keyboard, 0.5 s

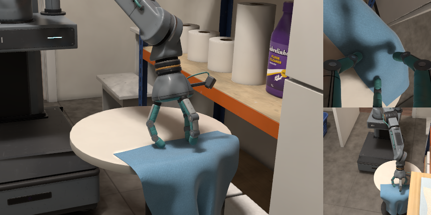R 55 407 980, 20 94 -28, -46 -16 -88, 73, tips 0 -44 148, 39 22 147, -38 23 147. Camera 896, 1 32 95, 100 -3 0

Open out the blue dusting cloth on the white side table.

> z2 thumb 0 -4 -5
